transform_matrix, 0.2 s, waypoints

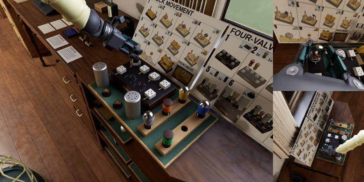R 906 -26 138, 72 -14 -68, -20 -98 -1, 46. Camera 553 -599 596, 37 58 -73, 84 -54 -1
matrix: 0.669 -0.201 0.716 0.906 -0.142 -0.980 -0.142 -0.026 0.729 -0.007 -0.684 0.138; gripper: 0.046

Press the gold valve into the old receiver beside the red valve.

matrix: 0.667 -0.201 0.718 0.906 -0.141 -0.980 -0.143 -0.026 0.732 -0.006 -0.682 0.178
